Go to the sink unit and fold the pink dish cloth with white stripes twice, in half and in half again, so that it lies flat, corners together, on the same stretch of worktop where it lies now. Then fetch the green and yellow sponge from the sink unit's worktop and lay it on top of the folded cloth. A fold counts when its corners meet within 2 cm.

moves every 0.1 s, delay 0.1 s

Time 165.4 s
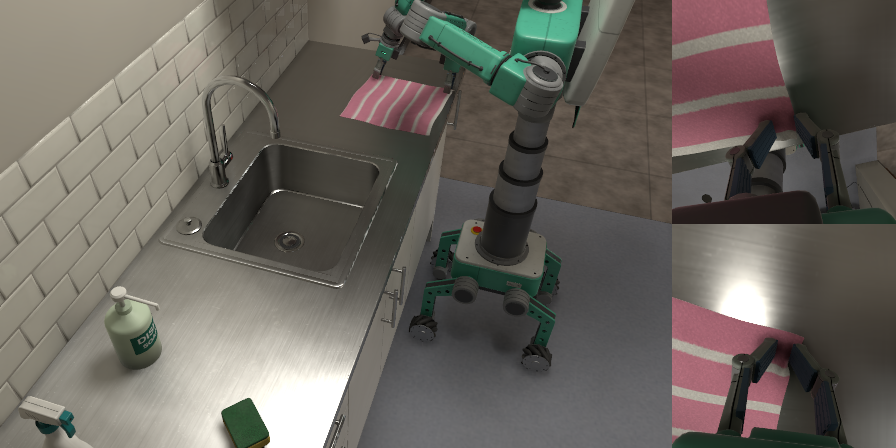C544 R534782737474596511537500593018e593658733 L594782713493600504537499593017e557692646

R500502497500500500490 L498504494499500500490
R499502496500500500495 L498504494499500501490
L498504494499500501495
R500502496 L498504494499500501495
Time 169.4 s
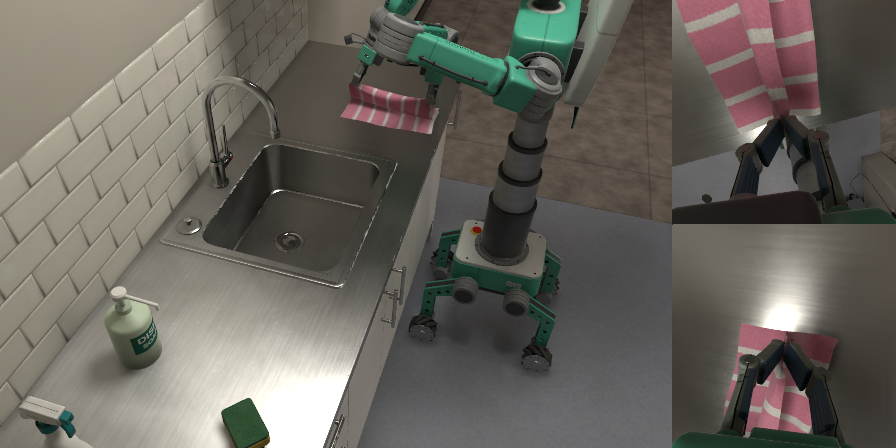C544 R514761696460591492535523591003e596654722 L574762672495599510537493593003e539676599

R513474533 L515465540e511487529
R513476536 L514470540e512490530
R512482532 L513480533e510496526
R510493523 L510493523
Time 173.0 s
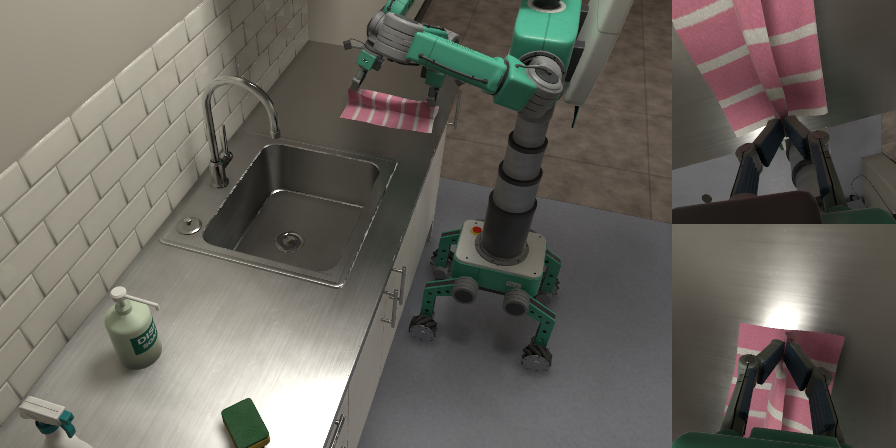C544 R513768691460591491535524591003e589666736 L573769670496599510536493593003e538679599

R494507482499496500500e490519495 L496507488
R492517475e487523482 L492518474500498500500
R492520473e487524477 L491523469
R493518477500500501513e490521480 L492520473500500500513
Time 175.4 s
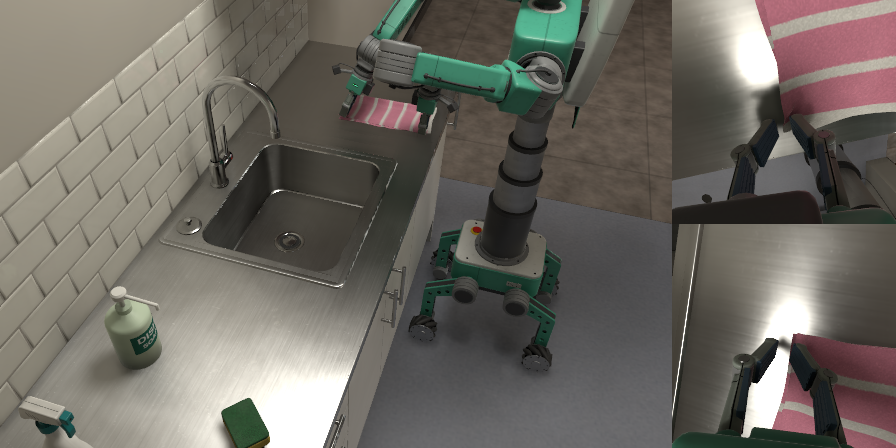C544 R504777668460591489531525592016e582682721 L565779648496599509531493595016e536683577

hold
L502498500
R503497500
hold
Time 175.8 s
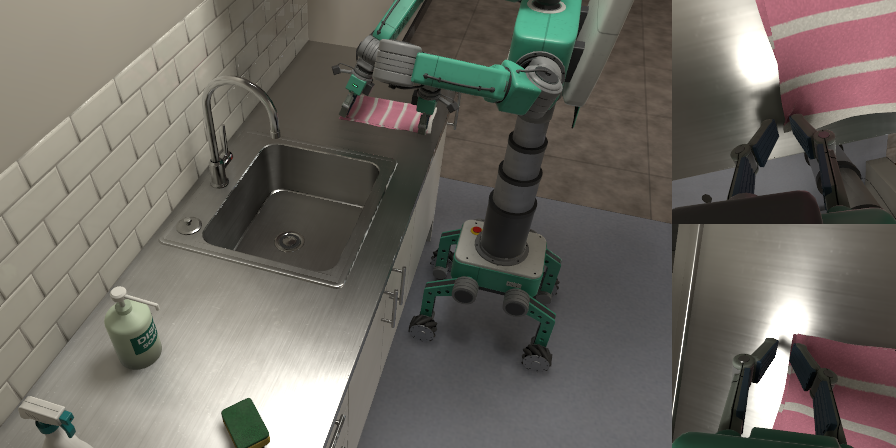C544 R504777668460591489531525592016e582682721 L565779648496599509531493595016e536683577

hold
hold
R501488501 L501495501
R502477501501498500500 L501491501500502501500
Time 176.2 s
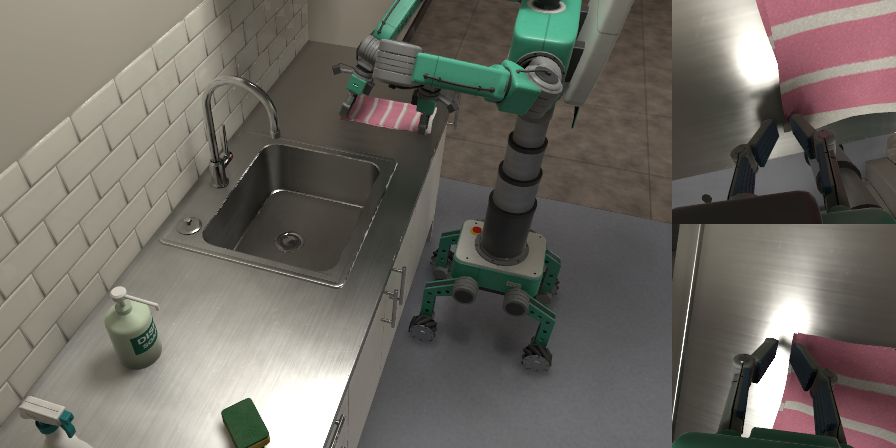C544 R505777668460591489531524592016e582682721 L565779648496599509531493595016e536683577

R505467501502492501500e504489514 L502487501500509502500
R511465502503485501500 L502485501501515502500
R521470505504482501500 L501485501501518503500e503493490
R532480506504481500500 L502485501501519503500e503493490
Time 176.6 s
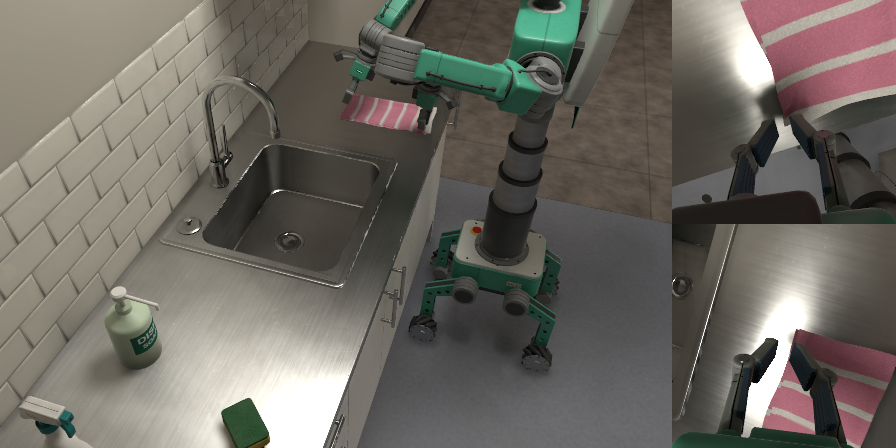C544 R507763669461591486516521596016e584676726 L565773648495599511545492589016e537679575

R539490506504481500500 L502484501502519503500e504493489
R541496506504481501519 L502485501502518503520e504493489
R542499506504481501500 L502485502501518503500e503494490
R541500507504482500500 L503485503501519503500
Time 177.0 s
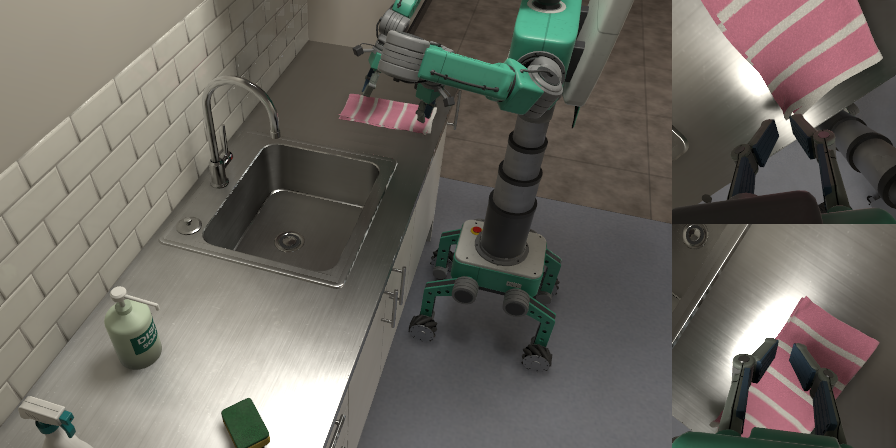C544 R523760671464592481488515598016e589666736 L565767648494599515569493572016e539676571

R542501507504481500500 L505486505501519502500
R542501507505481500500 L507488507501518502500
R542501507505481500500e508494516 L509493509501518503500
R541501507504482500500e508496517 L510498511502519503500
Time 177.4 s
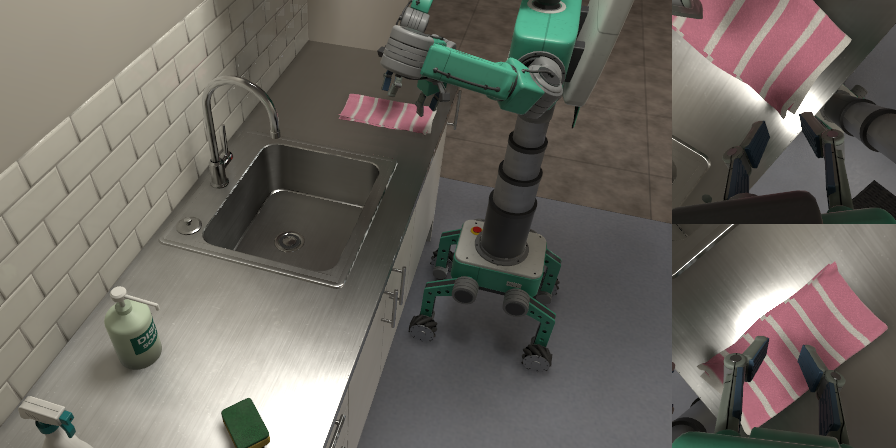C544 R543760674470593478457507590035e596659744 L568762651495598519588495547036e540672571

R541501508504482500500e509495515 L510502511502519503500
R541501507504481500500e509494513 L510505510502518503500
R541500506504481501500e508494512 L508508507501518503500
R542501506504481501500e508495511 L506510505501519503500
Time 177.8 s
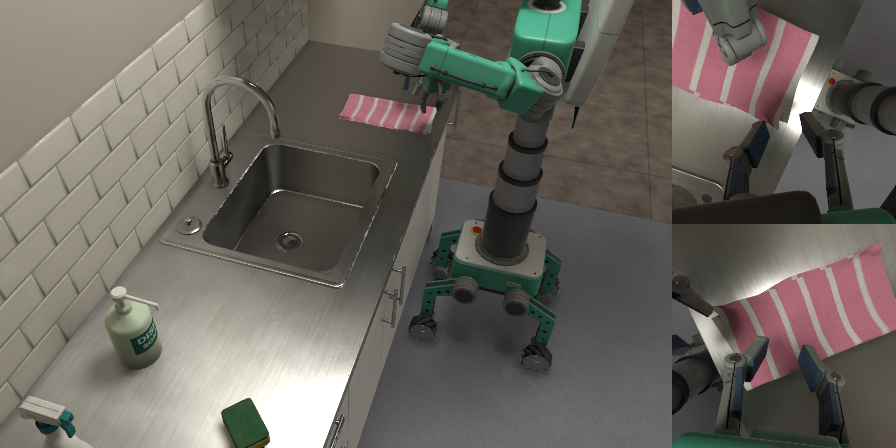C544 R558761677475594476436503577035e599656748 L571764654497597522597498524036e540673574

R541503507504482500500e507496509 L504511504502519503500
R539506507505482500500e504498506 L503512502502518502500
R533515505505481500500 L502513501502518502500
R526523504504481500500 L501513500501518503500
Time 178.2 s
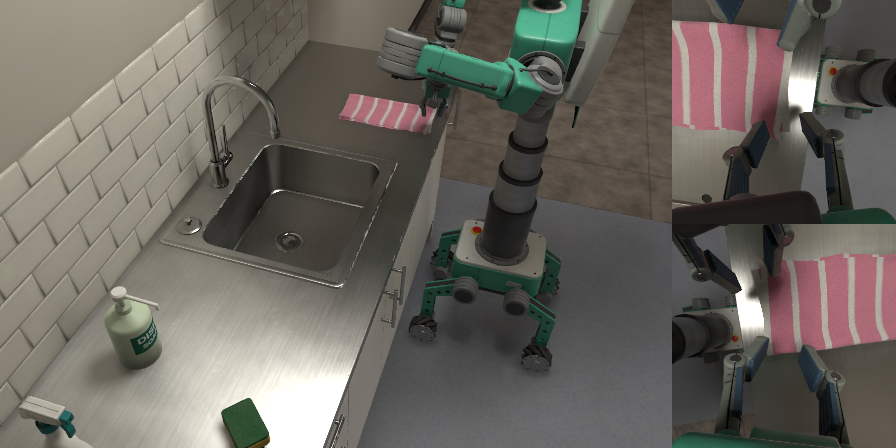C544 R575763679480595476417497556035e603653751 L572770656500597525600501496036e538677576

R515525502504482500500 L501510500501519503500
R506520501504483501500 L501506501502517503500e498506498
R502511500502489501500 L501502500501510502500e498506496
L501500499
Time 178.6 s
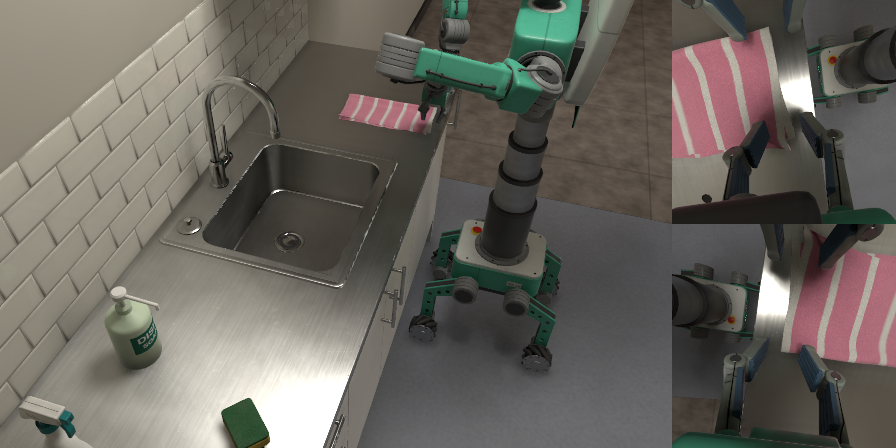C544 R580773680486596477406494533036e598657748 L572774656502596527595506470036e537680577

R502499501 L502499500500501500500
L502499501
hold
hold
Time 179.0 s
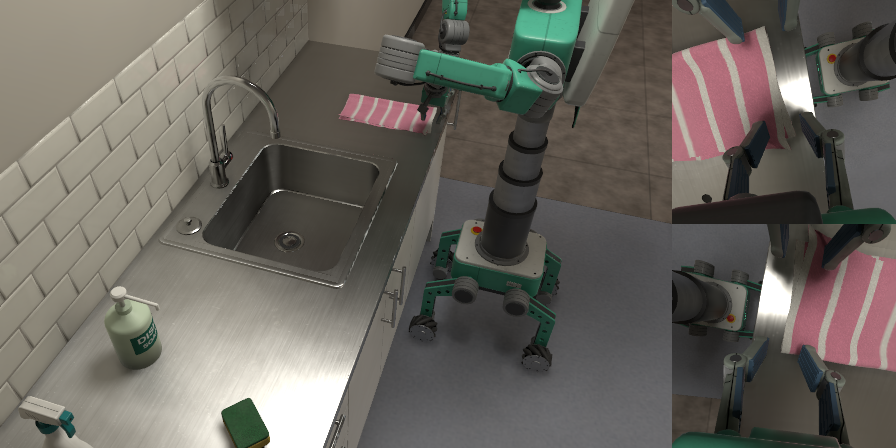C544 R580773680486596477405494532036e598658748 L572774656503596527595506468036e537681576

hold
hold
hold
R501500500
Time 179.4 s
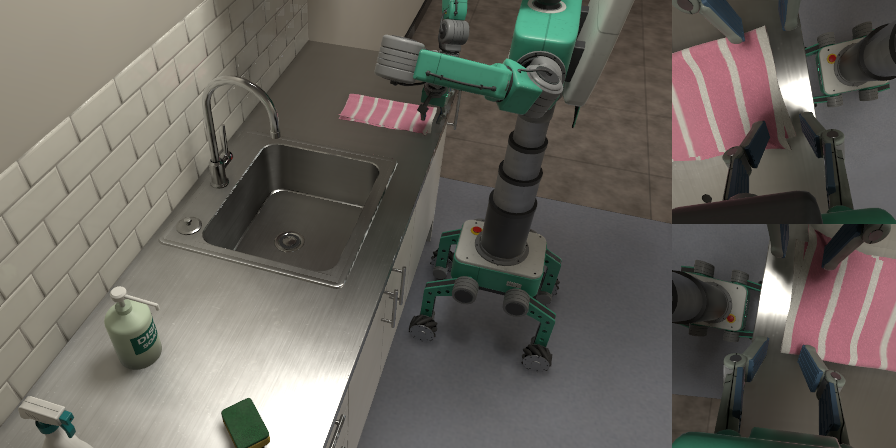C544 R580773680486596477405494532036e598658748 L572774656503596527595506469036e537681576

hold
hold
hold
R489497499500500499500 L501498500500500500497
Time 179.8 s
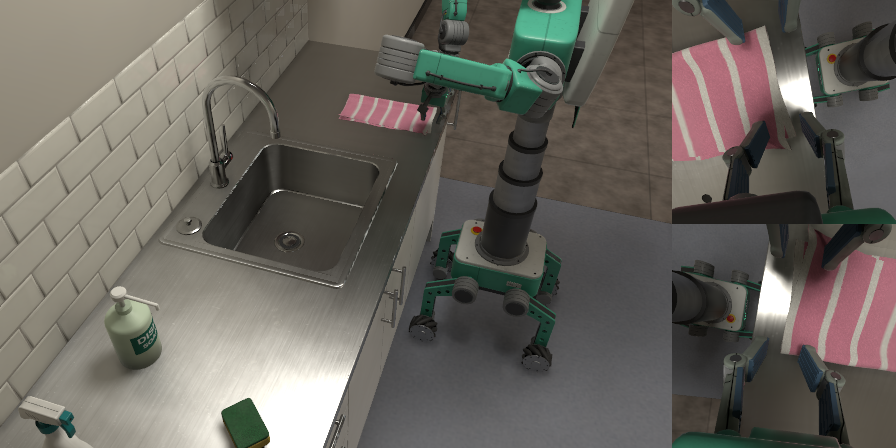C544 R580774680486596477405494532035e597658748 L572774656503596527595506469036e537681576

R475495497e497506501 L500498499499500500500
R462493495e493514507 L499499498
R455492495500500499500e490521510 L498500498499500499500
R451492494e488525509 L498499498499500499500
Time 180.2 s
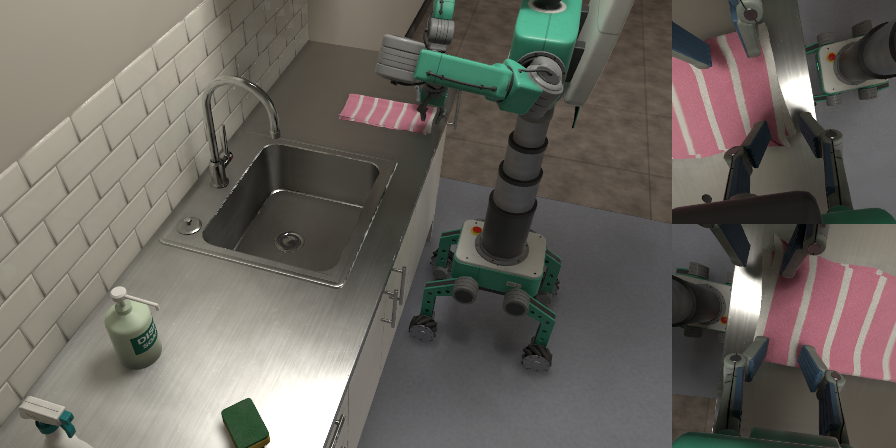C544 R567772678487596477405495532035e596660748 L571774655503597526595505469033e537680576

R451493494e486529504 L499499497
R451494494500500500500 L499498497498500500500
R452495494 L499499498
R452498493499500500500 L498499498499500499500
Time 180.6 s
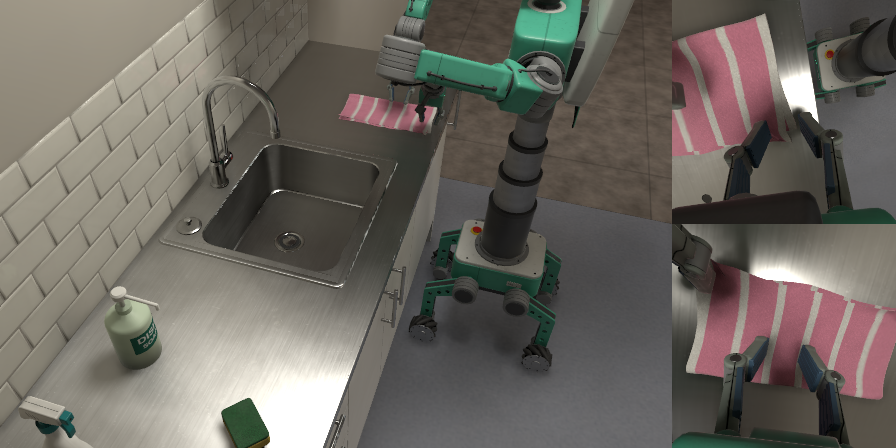C544 R543769675489597477405497532036e589674749 L570774654504597523595504468033e537680575

R451501493499500500500 L498499498499499499500
R451504494500500500500 L498498498
R451505494500500500500e484537476 L499498498499500500500
R451505494500500500500e485539471 L499499497498500499500
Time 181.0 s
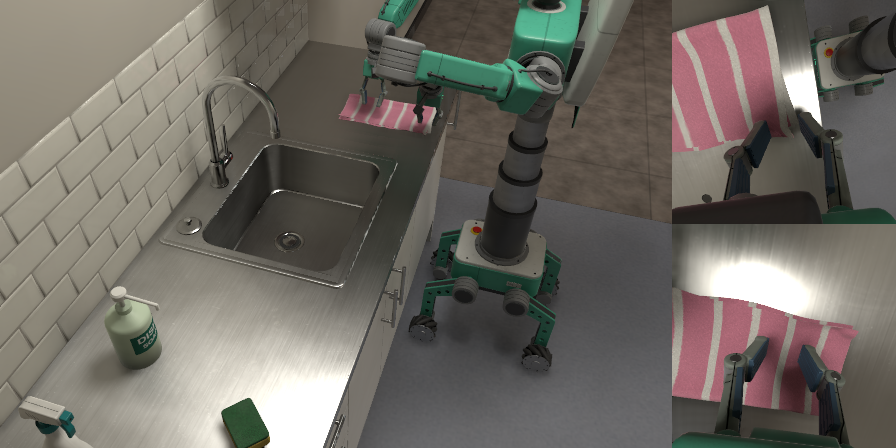C544 R521771672491597476405499531036e582687740 L569774652505597522595502469033e537679573

R453505494e486538463 L499499498
R462504495500500501500 L499498499499500500500
R474503497500500500500 L501498499499500500500
R487500499 L502498500
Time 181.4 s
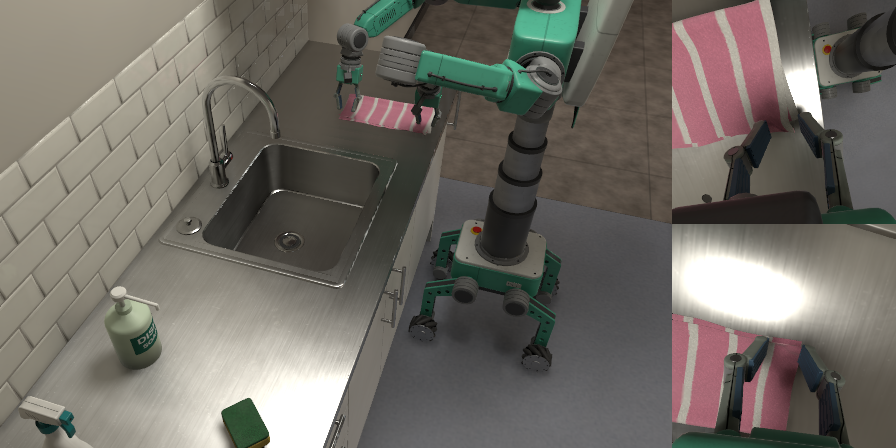C544 R505774670493597476405501531035e579698729 L567774651506598521595501469033e538679573

L502499501
hold
hold
hold
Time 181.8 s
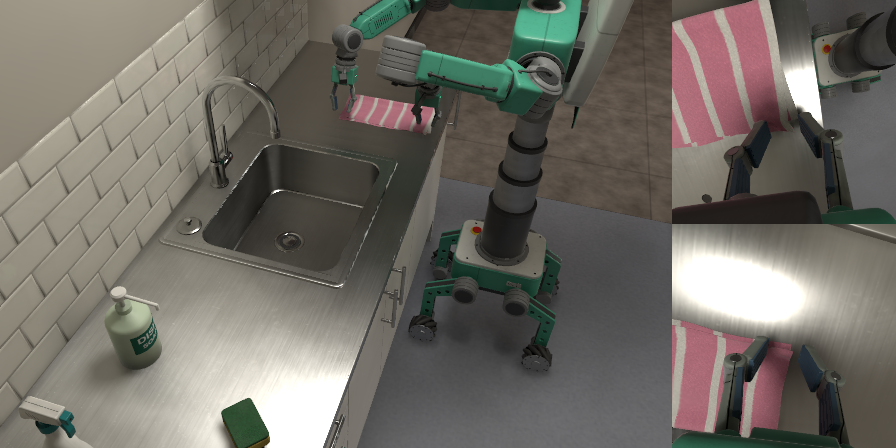C544 R502774670493597476405501531036e578701725 L568774651506598520595501469033e538679573

hold
hold
R502497501
hold
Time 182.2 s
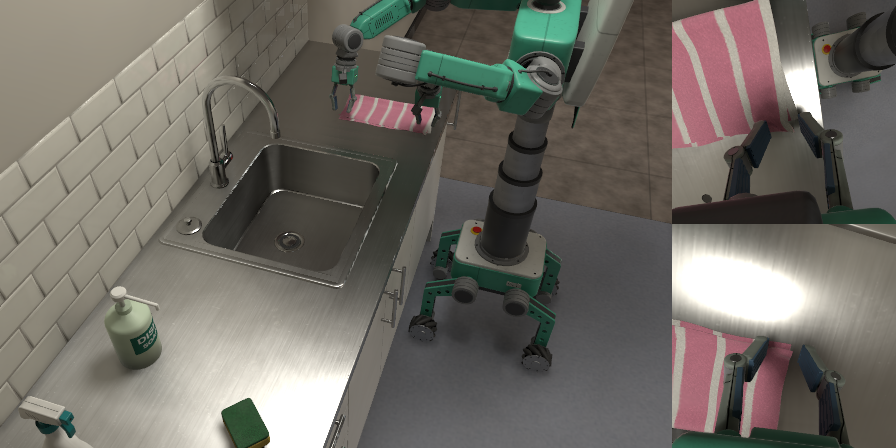C544 R502774670493597476405500531035e578701725 L568774651506598520595501469033e538679573

hold
hold
R515498505499500501500 L501499502501500501507
R529496510 L500499505503501502500
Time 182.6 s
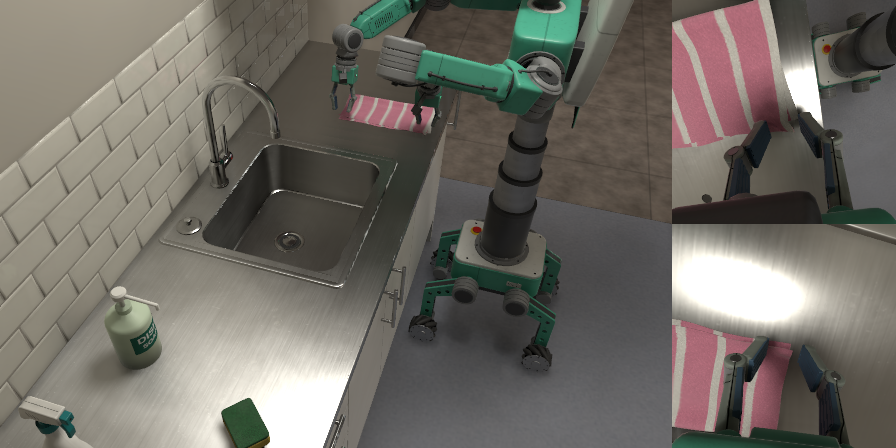C544 R503774670492597476405500531035e578701725 L568774651506598520595501469033e538679573

R541494516498500501500 L501499507503501502500
R550494518e513475545 L501499508503500502500
R554494519498500500500 L500499508503500502500
R553494517498500500500 L499500508504500503500
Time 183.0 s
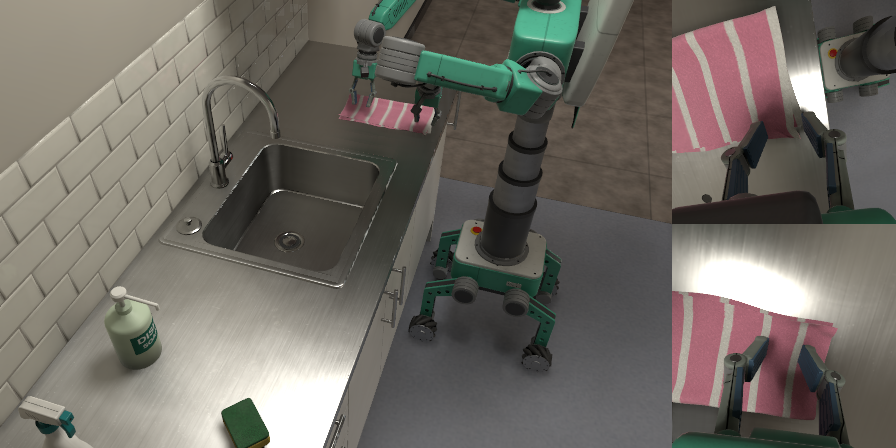C544 R521772676490596474405499531035e583689743 L567774654503597525595505469040e537680573

R554496513498500500500 L499501508504500503500
R555498508498500500500e516480523 L500501507503500502500
R555500501498500499500e513483515 L500502505503500502500
R555503495498500499500e510482505 L500504504504500503500
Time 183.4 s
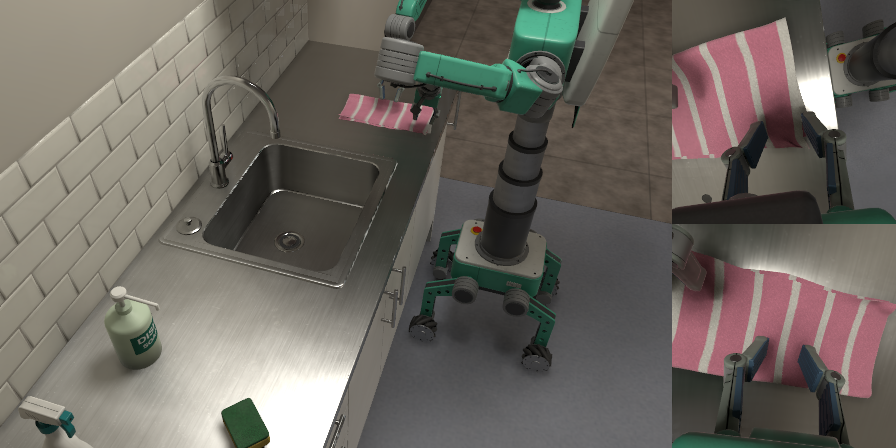C544 R544771681489595471405499532036e591677756 L566775657500595530595510469040e537681574

R555506492499500500500e507480496 L500506502504501503500
R551508492499500500500 L500506501503501502500
R534514494498499500500 L500505500503500502500
R517519496498499500500 L501504500504500502500
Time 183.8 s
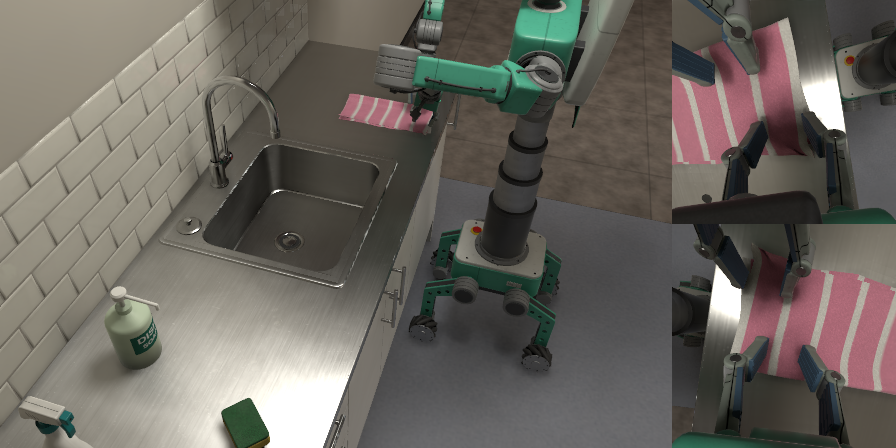C544 R565774678489594469405499532035e594667754 L566778658497594535594515468040e536685574

R506517499 L501505500
R503511502 L501505500
R502507502 L501505501
R502504502 L502504501
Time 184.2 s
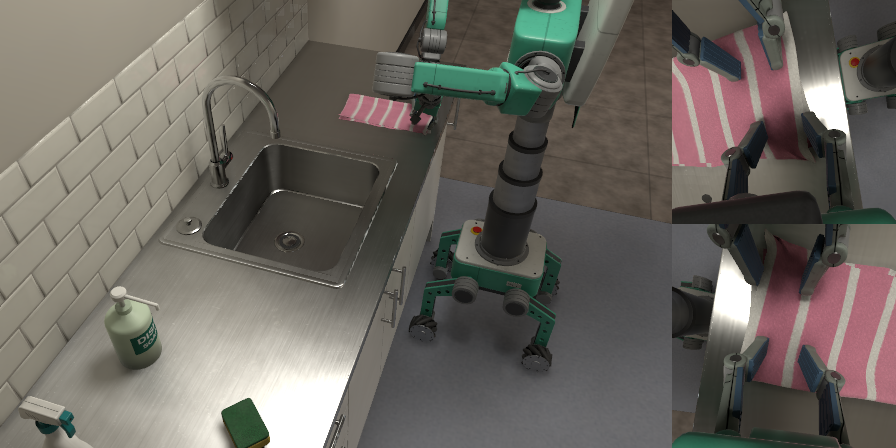C544 R567781678489594468405500531035e592668751 L566781658496592538594517469040e535688573

R503502503500500500497
R503502506
R503502508
R504502508 L500501501500500501497
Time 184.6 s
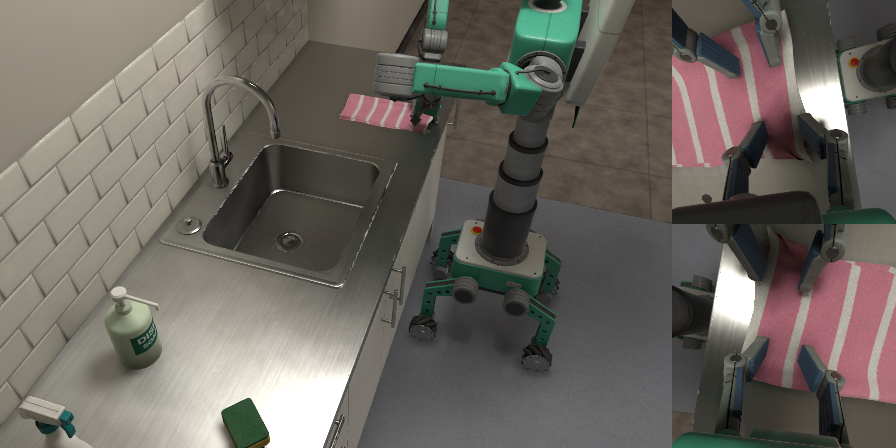C544 R568781679489594467405500531033e592669751 L566781658496593538594516469038e535689573

R504503508 L500500501500500501496
R503503508 L500500501499500501508
R503502506
hold
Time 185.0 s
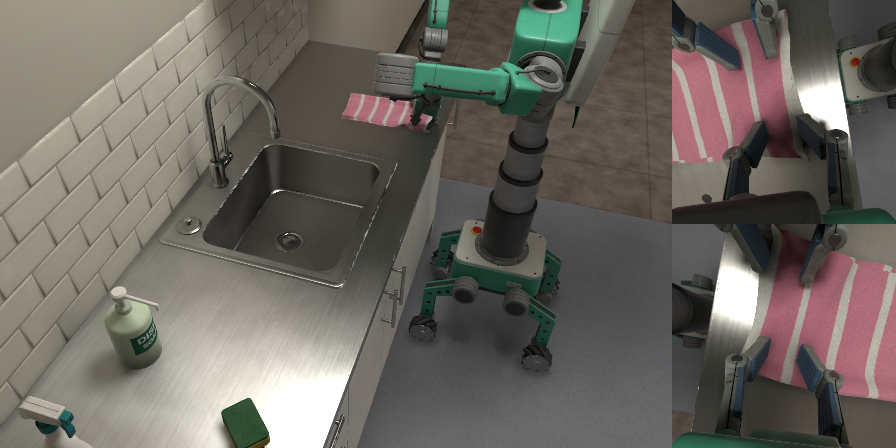C544 R568781681489594467405500531032e593668753 L566781658496593538593517469035e535689573

hold
hold
hold
hold
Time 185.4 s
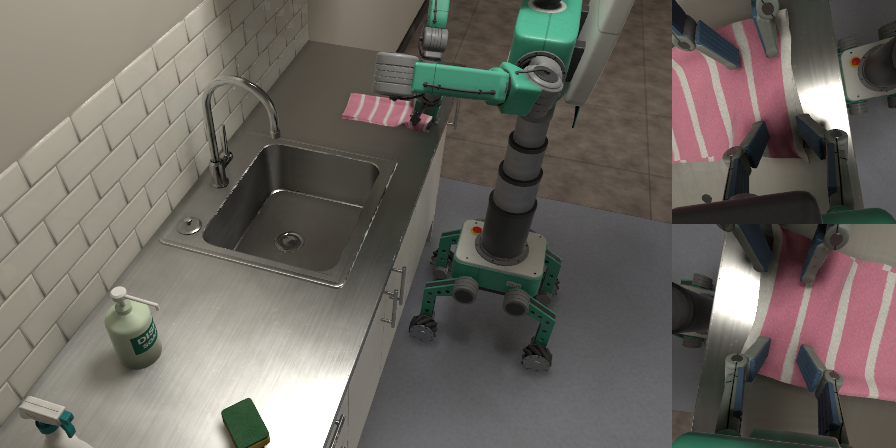C544 R569781681489594467405500531032e593668753 L566781658496593538593517469036e535689574

R502500502
R502498502 L501498499
R502493502 L501495499
R505488500501500500504 L502490499499499499494
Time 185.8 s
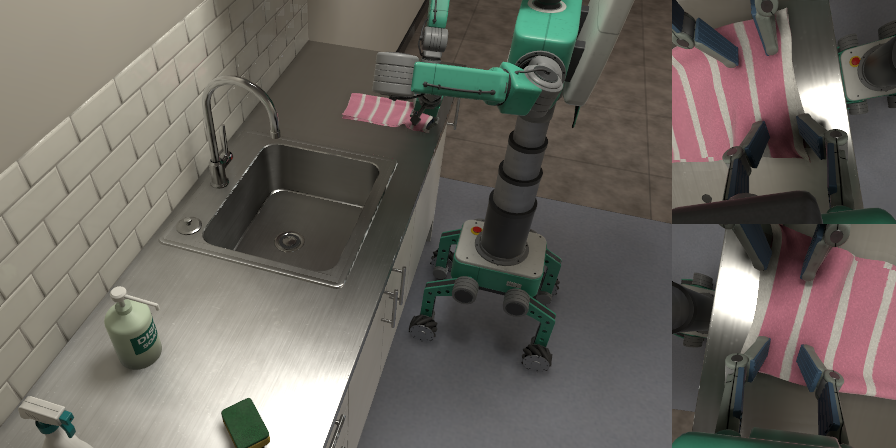C544 R569780681489594467405500531033e594667753 L566781658496593537593517469037e535688573

R520482497506501502500e507478486 L510483497494499496500
R534481495510501503500 L516478494489499493497
R527487497508500503500 L514484495491500494500
R511495500
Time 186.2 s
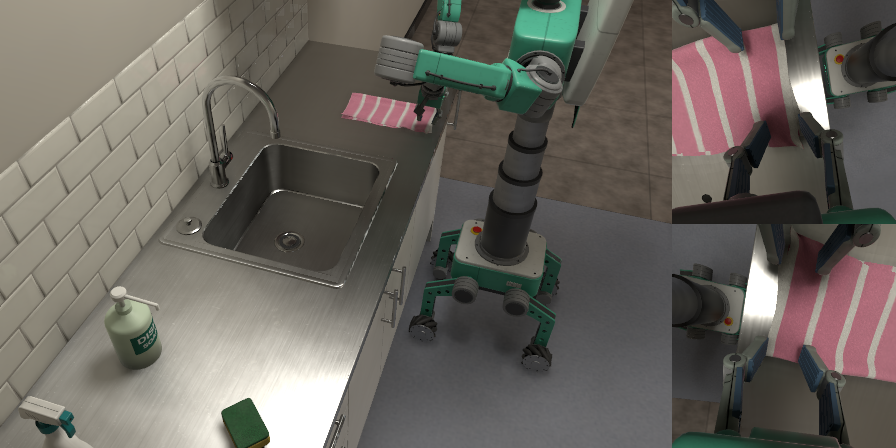C544 R578774680485596477405493532036e597657745 L570774656502596527595507469034e537679576

hold
hold
hold
hold
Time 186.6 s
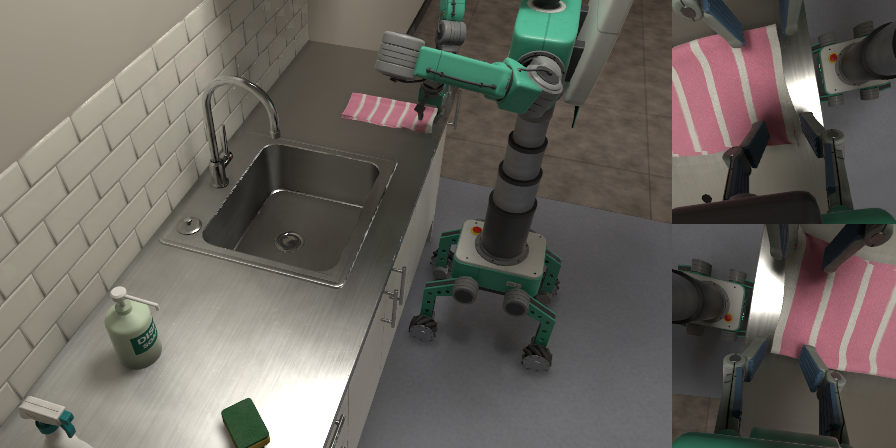C544 R578774680486596477405493531036e597657745 L570774656503596526595506468036e537679577

R502499500
hold
hold
hold
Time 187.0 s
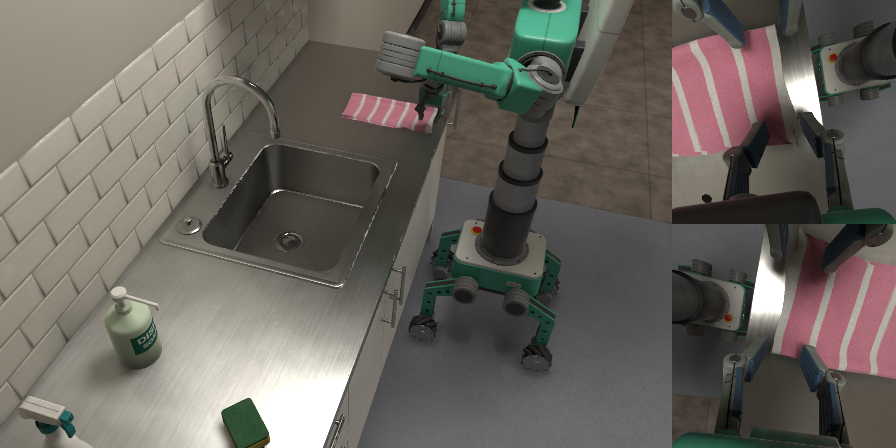C544 R578774680486596477405493531036e597657745 L570774656503596526595506468036e537679577

hold
R502499500
hold
hold
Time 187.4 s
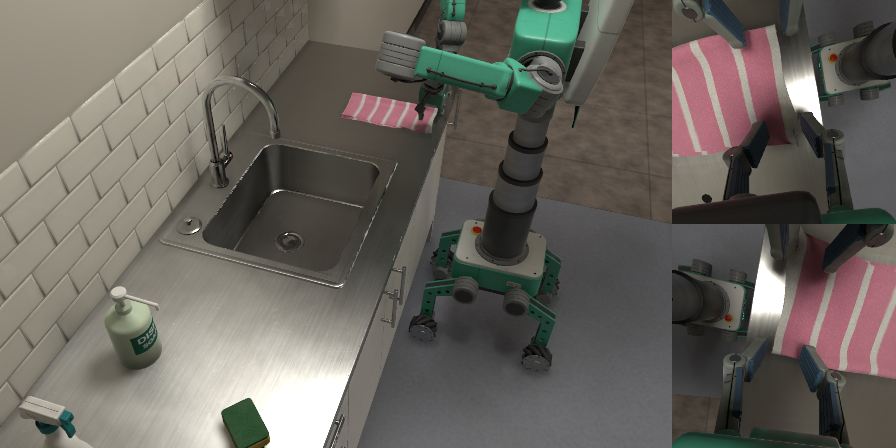C544 R578774680486596477405493531036e597657745 L570774656503596526595506468036e537679577

R493498500500508500506 L501498500499492500506
R484497500499516499500 L501498499498484499500
R476496500499519499500 L501498499498481498500e499504502
R471495500499519499500 L500498499498481498500
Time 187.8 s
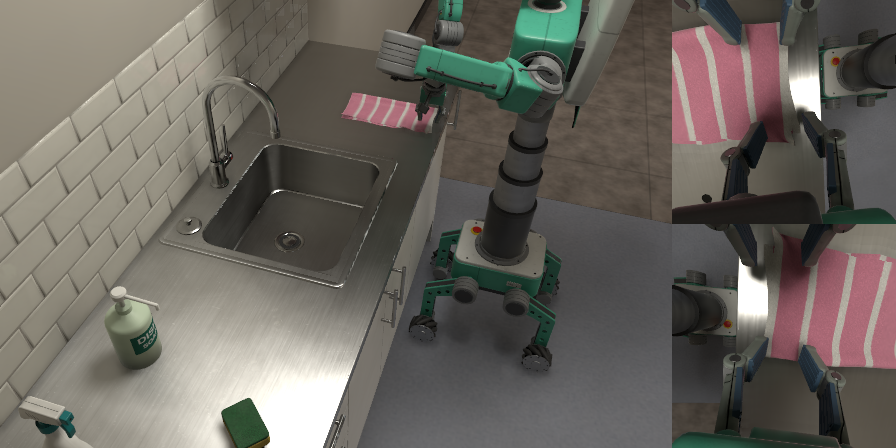C544 R572773680483596480413495549040e597657744 L570774656500597525599504487042e537679578

R469494500500519499500 L500498499498481498500
R469494501500519499500 L501498499498481498500
R469495501499518500500e494508497 L501498498498481498500
R469496500499519500500e493510496 L501498498498481499500
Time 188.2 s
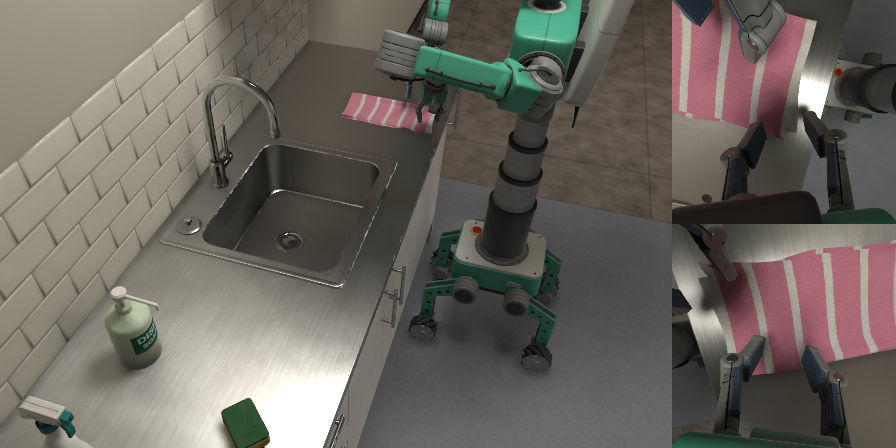C544 R559772680480597484428496569042e596658742 L570774655496598522599501512042e537679579

R469496500500519499500e492510493 L501498499498482499500
R469496500500519499500e491510491 L501498499498482498500
R469497499500518500500e491511490 L500499498498481498500
R469499498499518500500 L500500498498481498500
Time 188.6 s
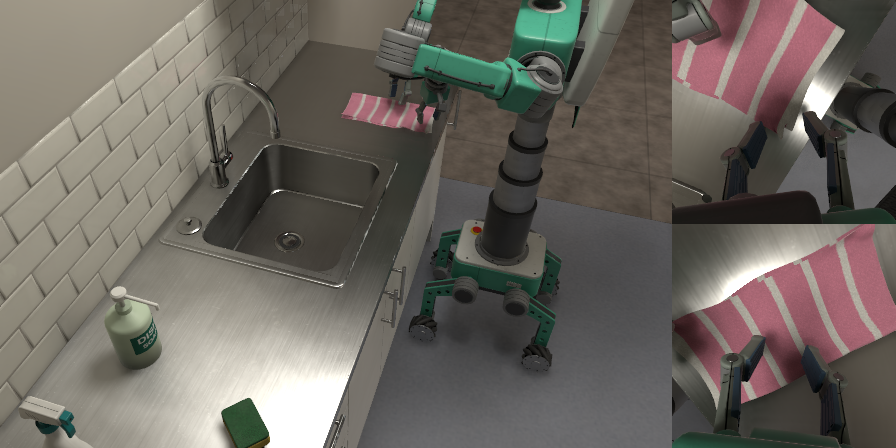C544 R543771679478597491453498588042e592663738 L569773654493598517590499543042e537679581

R469500498499519500500 L501500499498481498500e498504503
R469500498500519500500 L501499499498481499500
R469501497500519499500 L501500499498481499500
R470502497499518499500 L500500499498482498500
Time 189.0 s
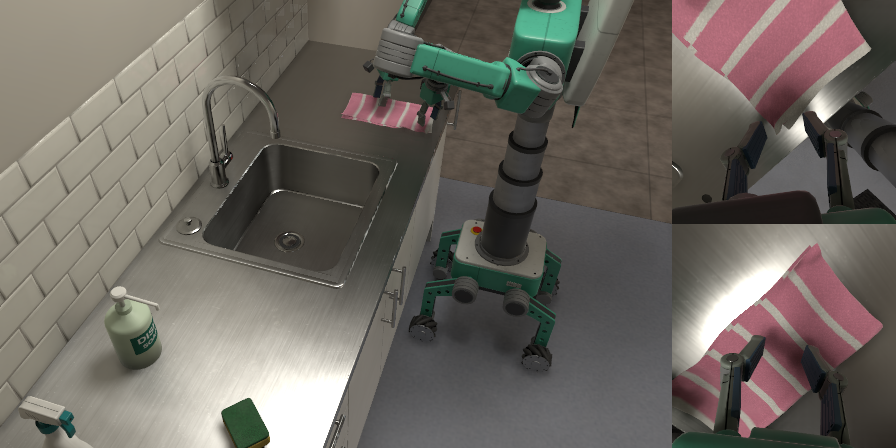C544 R529771678477597496480499598042e587668731 L569774653491599512574499567042e536680583

R469502497499518500500 L500500499498482498500e499505502
R469502497500519500500 L501500499498481498500
R470503496500519500500 L501500499498481498500
R471502496500518500500 L501500499498482499500
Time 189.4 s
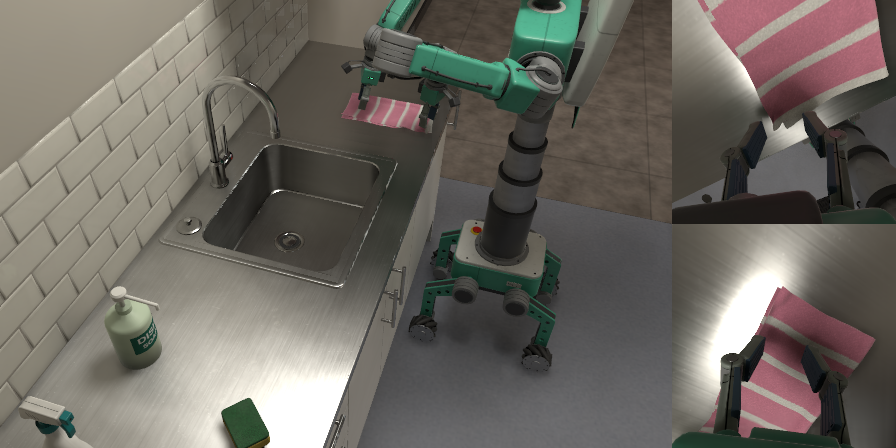C544 R515773676479598502508500600042e583677723 L568774653492599507553499585042e536681585

R477501498500518500500e492526482 L501500499498481499500e499504503
R484500499500518500500 L501499500498482498500
R492500500499511501500 L502499500499489499500
R499499500
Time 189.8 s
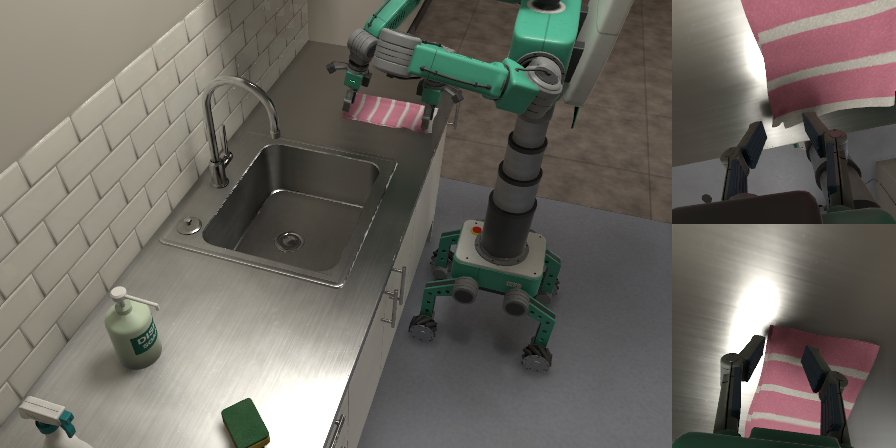C544 R507774675481598506531500595042e581685717 L568775652493600502531500595042e536681586

R502498502500500501500
hold
hold
R501498500500500500500
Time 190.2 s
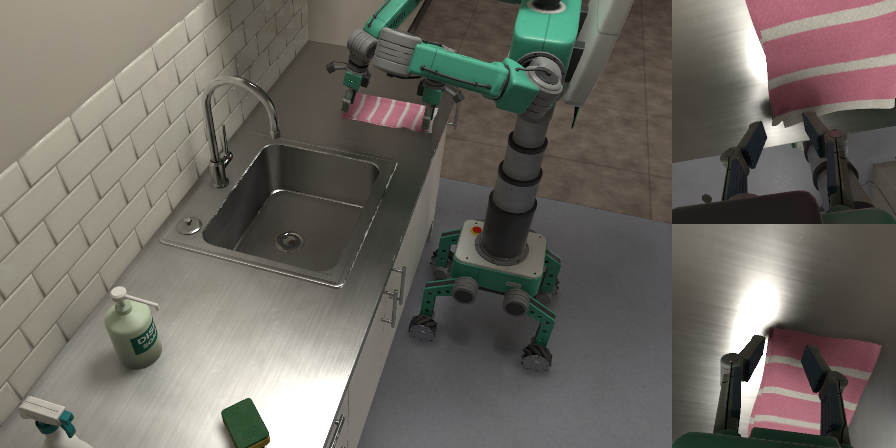C544 R507774676480598506531500595042e581685717 L569775652493600502531500595042e536681586

R501502500 L501503500
R502509500 L500510499500501499500
R501513500 L500515498
R501513499 L500514498
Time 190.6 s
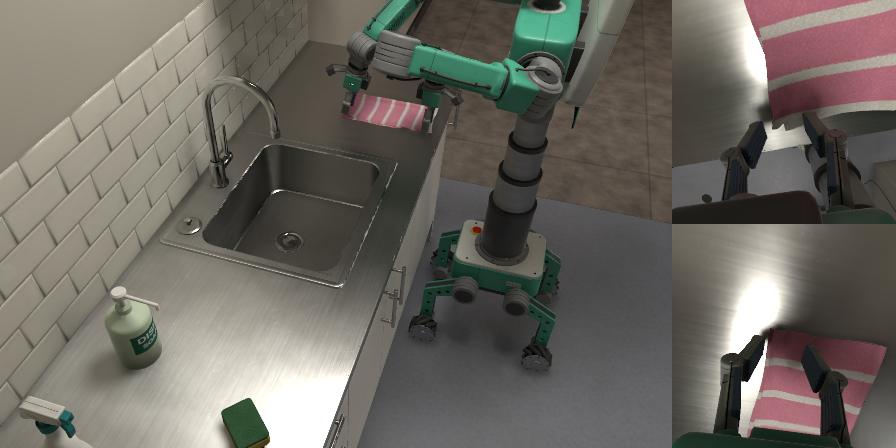C544 R507777675480598507531500595042e581686716 L568778652494600502532500595042e536683586

R502510499500500500490 L501510499500500500490e497511499
R502505501 L501505501
R502501502500500500476 L501501502500500500476
L502500502
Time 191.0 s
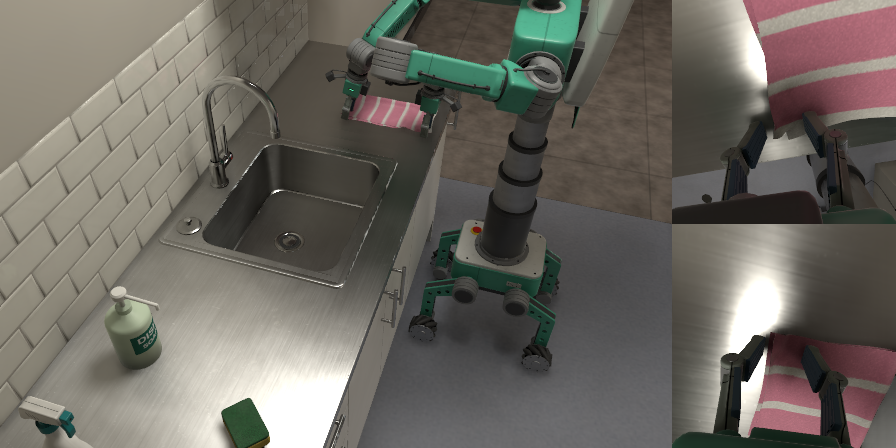C544 R507781675481598507531500595042e580689715 L568782651494600503532499595039e535686587

R502498502500500500461 L502500501499500500468
R502498502 L502500501
R502498502 L502500502
R502499502
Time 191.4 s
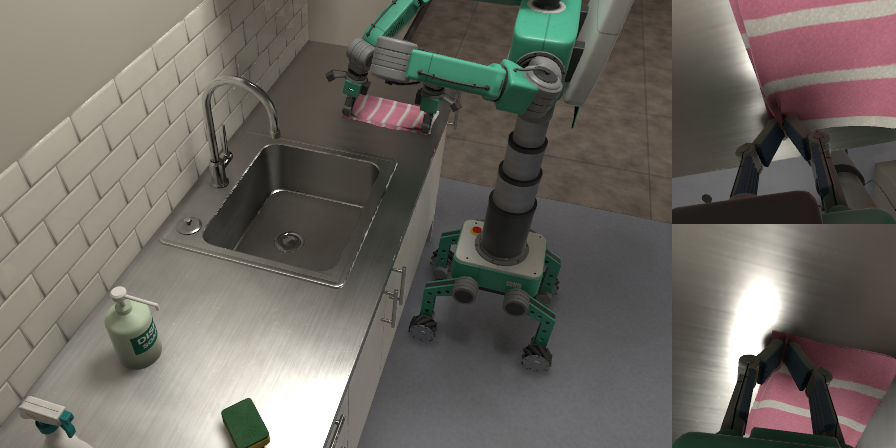C544 R507781676481598507531500595003e580689716 L568782652494600502532500595003e535687588

R502499502 L502500502
hold
R502498501
hold
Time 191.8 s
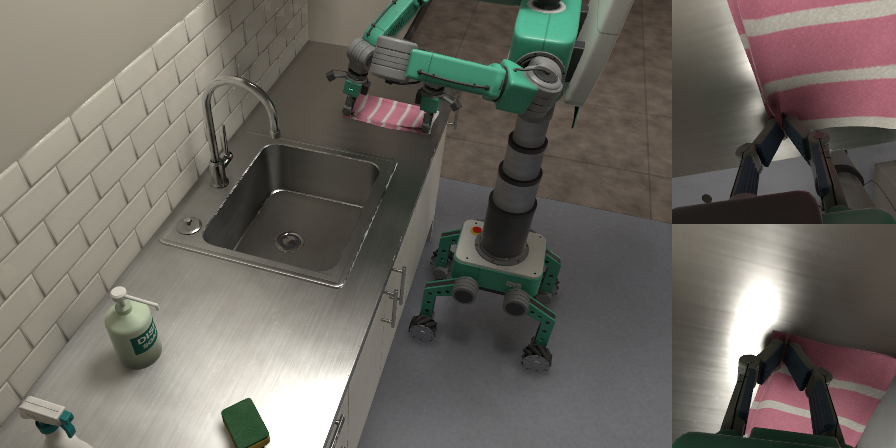C544 R507781676481598507531500595003e580689716 L568782652494600502532500595003e535687588

hold
hold
hold
R501498501
